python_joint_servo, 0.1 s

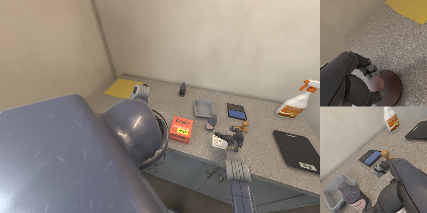R joints -31 29 -22 76 -14 -35 100, 518 251 103, 19 88 -43, 98 -21 0, 80, tips 15 0 124, 24 94 126, 7 94 125, -10 41 66, -22 39 60. L joints 87 26 -21 98 -25 -105 58, 129 633 52, 1 0 -100, 71 -71 0, 25, tips 15 -25 124, 24 -65 125, 6 -66 125, -10 -43 55, -22 -42 50. Torso joints 655. Camera 69 77 611, 32 65 -69, 90 -45 0
right.servo_j([-0.544, 0.505, -0.387, 1.318, -0.253, -0.618, 1.754])
right.gripper.move(0.080)
right.move_thumb(0.015, 0.000, 0.124)
right.move_index(0.024, 0.094, 0.126)
right.move_middle(0.007, 0.094, 0.125)
right.move_ring(-0.010, 0.041, 0.066)
right.move_little(-0.022, 0.039, 0.060)
left.servo_j([1.523, 0.450, -0.369, 1.704, -0.445, -1.833, 1.007])
left.gripper.move(0.025)
left.move_thumb(0.015, -0.025, 0.124)
left.move_index(0.024, -0.065, 0.125)
left.move_middle(0.006, -0.066, 0.125)
left.move_ring(-0.010, -0.043, 0.055)
left.move_little(-0.022, -0.042, 0.050)
torso.move(0.655)

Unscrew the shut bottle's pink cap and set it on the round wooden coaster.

right.move_index(0.023, 0.094, 0.126)
right.move_middle(0.006, 0.094, 0.125)
right.move_little(-0.021, 0.039, 0.059)
left.servo_j([1.529, 0.419, -0.368, 1.687, -0.453, -1.785, 1.021])
left.gripper.move(0.011)
left.move_thumb(0.017, -0.037, 0.121)
left.move_index(0.023, -0.059, 0.123)
left.move_middle(0.006, -0.061, 0.123)
left.move_ring(-0.010, -0.043, 0.056)
left.move_little(-0.021, -0.042, 0.050)
